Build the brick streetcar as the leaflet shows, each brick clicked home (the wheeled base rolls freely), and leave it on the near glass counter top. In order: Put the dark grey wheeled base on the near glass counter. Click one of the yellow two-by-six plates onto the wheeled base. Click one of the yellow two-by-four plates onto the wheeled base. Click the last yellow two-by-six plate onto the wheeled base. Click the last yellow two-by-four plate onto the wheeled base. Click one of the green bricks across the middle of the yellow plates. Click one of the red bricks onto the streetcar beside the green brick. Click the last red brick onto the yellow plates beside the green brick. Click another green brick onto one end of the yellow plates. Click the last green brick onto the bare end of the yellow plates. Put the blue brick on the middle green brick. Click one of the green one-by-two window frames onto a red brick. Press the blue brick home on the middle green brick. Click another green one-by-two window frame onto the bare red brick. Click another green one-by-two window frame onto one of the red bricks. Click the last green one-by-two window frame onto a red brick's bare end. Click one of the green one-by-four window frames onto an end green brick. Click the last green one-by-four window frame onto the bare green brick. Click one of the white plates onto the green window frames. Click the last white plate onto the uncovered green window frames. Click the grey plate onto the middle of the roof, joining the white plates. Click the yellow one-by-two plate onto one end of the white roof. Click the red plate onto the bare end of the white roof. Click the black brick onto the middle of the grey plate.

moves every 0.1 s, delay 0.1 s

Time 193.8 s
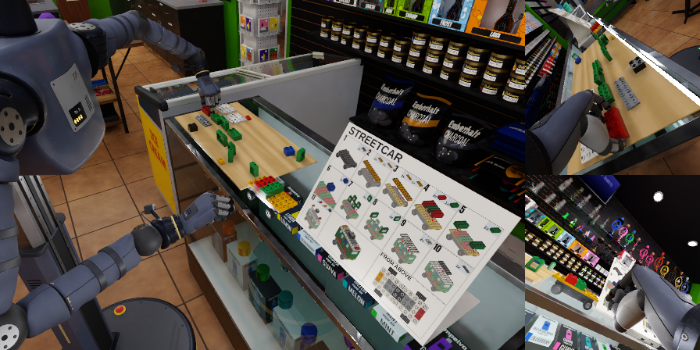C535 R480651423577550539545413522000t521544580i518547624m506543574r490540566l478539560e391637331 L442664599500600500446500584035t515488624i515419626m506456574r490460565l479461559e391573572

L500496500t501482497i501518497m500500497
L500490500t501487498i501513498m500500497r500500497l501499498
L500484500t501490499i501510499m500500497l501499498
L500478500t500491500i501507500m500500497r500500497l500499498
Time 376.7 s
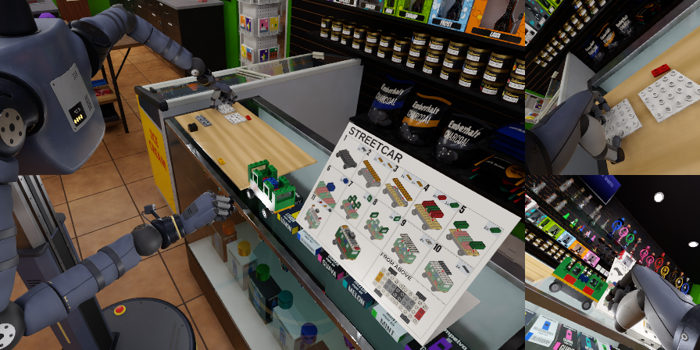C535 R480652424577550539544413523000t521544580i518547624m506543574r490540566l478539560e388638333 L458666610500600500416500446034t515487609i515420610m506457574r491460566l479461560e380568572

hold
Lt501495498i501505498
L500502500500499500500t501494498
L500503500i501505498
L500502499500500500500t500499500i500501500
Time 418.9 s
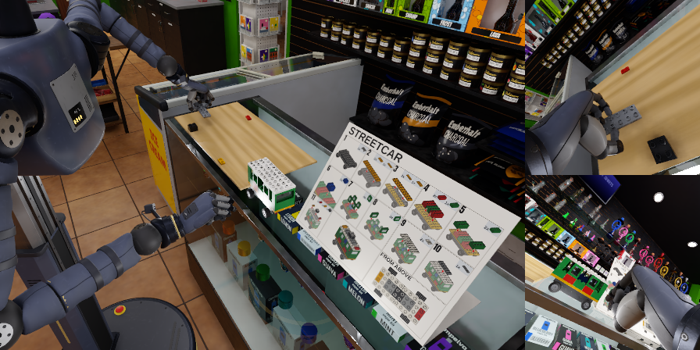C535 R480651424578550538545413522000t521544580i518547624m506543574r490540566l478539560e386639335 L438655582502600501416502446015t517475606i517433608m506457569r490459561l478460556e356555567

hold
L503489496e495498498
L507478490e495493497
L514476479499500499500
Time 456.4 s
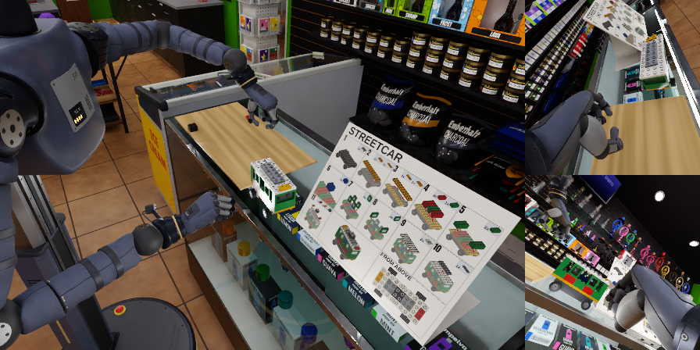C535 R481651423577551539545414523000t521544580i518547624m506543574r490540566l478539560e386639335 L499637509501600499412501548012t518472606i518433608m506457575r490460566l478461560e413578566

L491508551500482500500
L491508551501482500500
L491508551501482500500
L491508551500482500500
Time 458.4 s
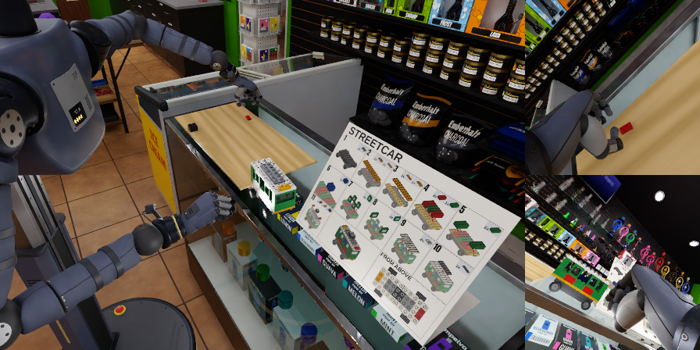C535 R481651423577551539545414523000t521544580i518547624m506543574r490540566l478539560e386639335 L485654587502600500406502465012t518472606i518433608m506457575r490460566l478461560e389573572

L499523499
L499529500
L500528501
L500523500e512506499
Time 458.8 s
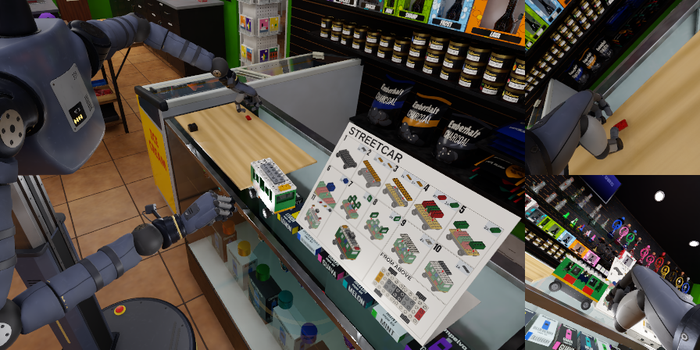C535 R481651423577551539545414523000t521544580i518547624m506543574r490540566l478539560e386639335 L485662587502600500406502465012t518472606i518433608m506457575r490460566l478461560e392575571

L499515500
L500506500
L499503500501499500500
hold
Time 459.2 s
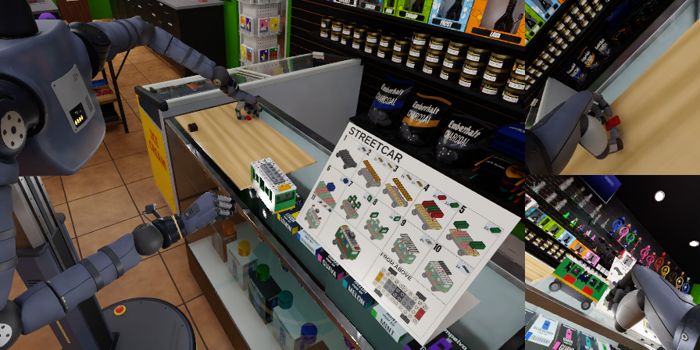C535 R481651423577551539545414523000t521544580i518547624m506543574r490540566l478539560e386640335 L486669587502600500406502465012t518472606i518433608m506457575r490460566l478461560e395577571

L499502500
Li499501500
Lt500496500i500504500
Lt500495500i500505500
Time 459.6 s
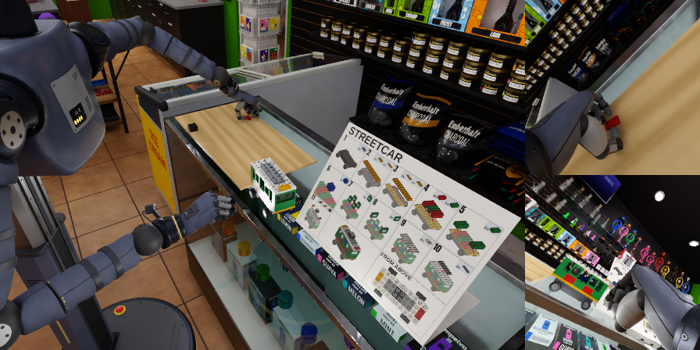C535 R481651423577550539545414523000t521544580i518547624m506543574r490540566l478539560e386640335 L486669587502600501407502464012t517472606i517433608m506457575r490460566l478461560e395577571

hold
Li500505500
hold
Lt500499500i500505500
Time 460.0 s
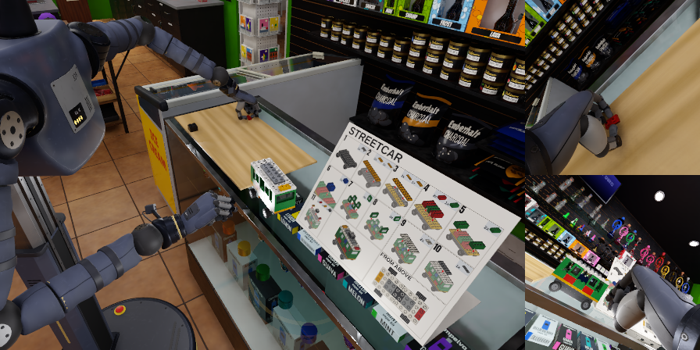C535 R481651423577550539545414523000t521544580i518547624m506543574r490540566l478539560e386640335 L485669587502600501407502464005t517468606i518438607m506457574r490460566l478461560e395577571

Lt500502500i500501500m500499500
Lt500500499i500501499m500500498r500500498l501500498
Lm500500497r500500497
L499499500t500498500i500502500m500500497r500500497l501500497
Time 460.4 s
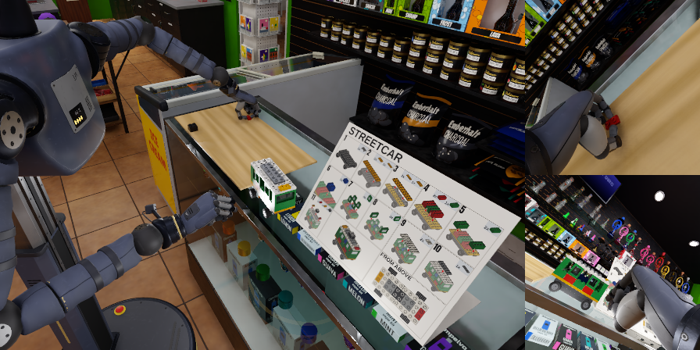C535 R481651423577550539545414523000t521544580i518547624m506543574r490540566l478539560e386640335 L485669587502600501407502464005t517468605i518440607m506457573r490460565l479461559e395577571

L499496500m500500497r500500497
L500489500m500500497r500499498l500499498
L501482500t500498499i500502499
L500472500i500502499m500499499r500499499
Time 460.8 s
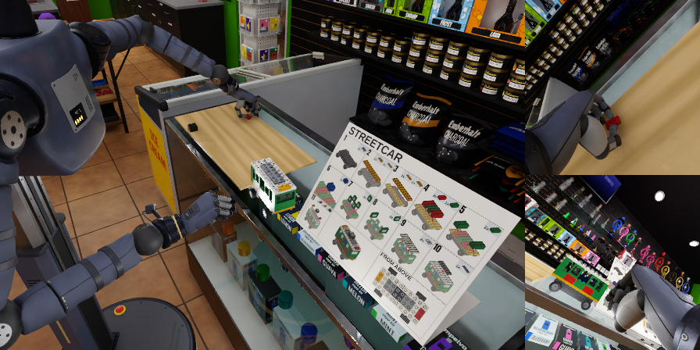C535 R481651423577551539545414523000t521544580i518547624m506543574r490540566l478539560e386640335 L485666587502600501407502464004t517467606i518440608m506457569r490460562l479460556e394576571

L500467499
L500476500
hold
hold
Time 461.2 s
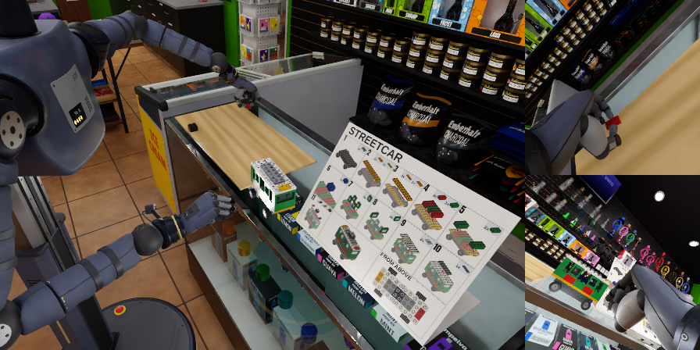C535 R481651423577550539545414523000t521544580i518547624m506543574r490540566l478539560e386640335 L485655587502600501407502464004t517467606i518440608m506456569r490459561l479460555e390573572

hold
L500500499
L499498498500501500500
L500489495500503500500
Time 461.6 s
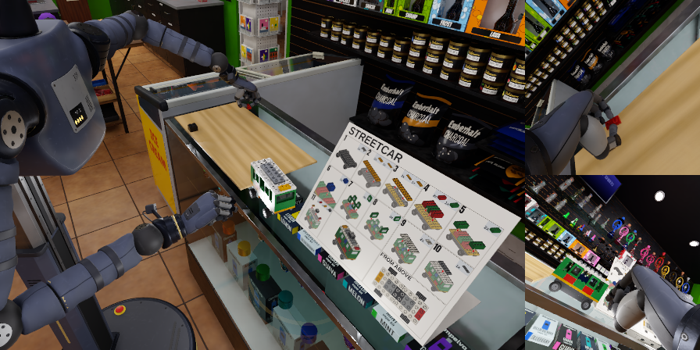C535 R481651423577551539545414523000t521544580i518547624m506543574r490540566l478539560e386640335 L485656587502600501407502464004t517467606i518440608m506456569r490459561l479460555e390573572

L501480489500504500500
L503477477499507500500
L504480465499511500500
L505485456499514500500
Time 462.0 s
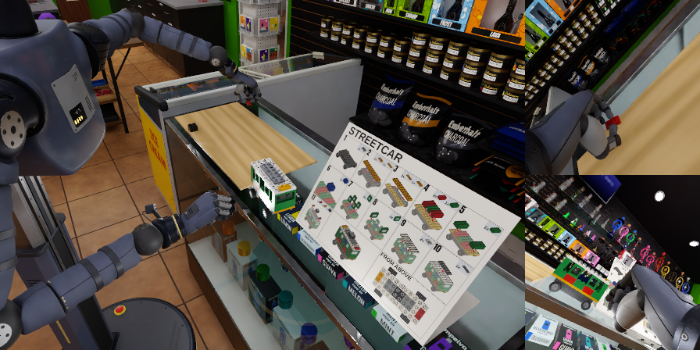C535 R481651423577551539545414523000t521544580i518547624m506543574r490540566l478539560e386640335 L486648580502600500404502472004t517467606i518440608m506456569r490459561l479460555e387571572

L506487451499516500500
L507489449499517500500
L507490449498518499500
L506491451498518500500
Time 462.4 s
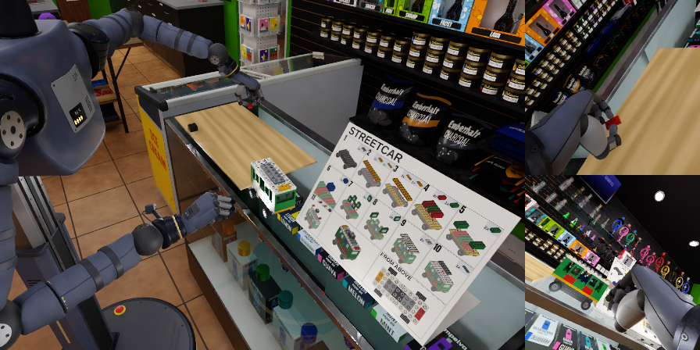C535 R481651423577551539545414523000t521544580i518547624m506543574r490540566l478539560e386640335 L489643559502600499400502496004t517467606i518440608m506456569r490459561l479460555e387571572

L506491453499519500500
L506491454499519500500
L505492455498518500500
L505492455498518500500
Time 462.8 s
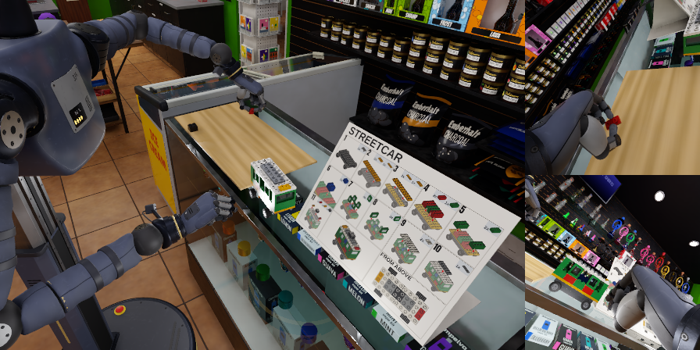C535 R481651423577551539545414523000t521544580i518547624m506543574r490540566l478539560e386640335 L491639539502600497403502523004t517467606i518440608m506456569r490459561l479460555e392573572

L505492456498519501500
L506491455499519500500e524504495
L506491455499518500500e525504494
L506493454499518501500e529504492
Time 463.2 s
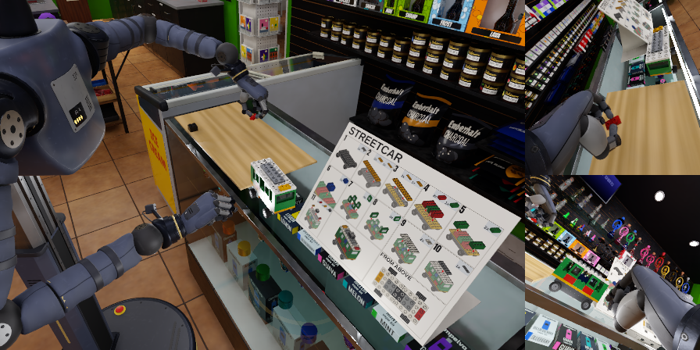C535 R481651423577551539545414523000t521544580i518547624m506543574r490540566l478539560e386639335 L493635520500600495413503549004t517467606i518440608m506456569r490459561l479460555e401575570

L506494454498518501500
L506495452498518501500
L506497450499518501500
L507499449499518500500
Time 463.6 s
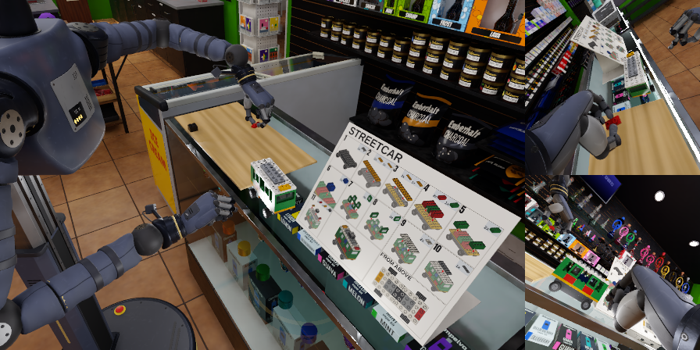C535 R481651423577551539545414523000t521544580i518547624m506543574r490540566l478539560e386639335 L496633499497600493429503571004t517467606i518440608m506456569r490459561l479460555e414578566

L507499449499517500500
L506502452499515500500e534508478
L505506456499513500500e531505478
L504512466499510500500e524509480
